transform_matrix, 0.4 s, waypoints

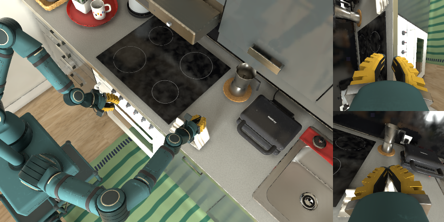R 687 -460 1061, 95 3 -31, 16 -90 40, 0. L 478 -119 1027, 67 -38 -64, -64 16 -75, 18. Camera 170 -710 2226, 34 30 -89, 71 -71 3
right matrix: 0.266 0.161 0.950 0.687 0.432 -0.901 0.032 -0.460 0.862 0.402 -0.309 1.061; gripper: 0.000
left matrix: -0.392 -0.636 0.665 0.478 -0.911 0.165 -0.379 -0.119 0.131 -0.754 -0.643 1.027; gripper: 0.018

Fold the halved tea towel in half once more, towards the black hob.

right matrix: 0.296 0.091 0.951 0.691 0.202 -0.979 0.031 -0.522 0.934 0.183 -0.308 1.063
left matrix: -0.392 -0.636 0.665 0.478 -0.911 0.165 -0.379 -0.119 0.131 -0.754 -0.644 1.027; gripper: 0.016
